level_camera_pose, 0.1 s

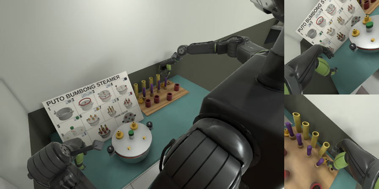R 128 547 905, -11 98 -16, -83 0 56, 15, tips 15 26 124, 15 68 126, 6 43 75, -10 40 66, -21 39 60. L -245 497 261, 0 100 0, 35 0 -94, 41, tips 15 -19 124, 23 -75 125, 6 -75 125, -10 -40 66, -22 -39 60. Base. Camera 1470, -4 62 78, 100 6 0
R532637476489598484417500556015t500500500i500500500m500500500r500500500l500500500 L439624315500600500535500406041t500500500i500500500m500500500r500500500l500500500 B500500500

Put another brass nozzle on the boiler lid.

R532640476489598484417500556015m500501500r500500499l500499500 Li500501500l500501500
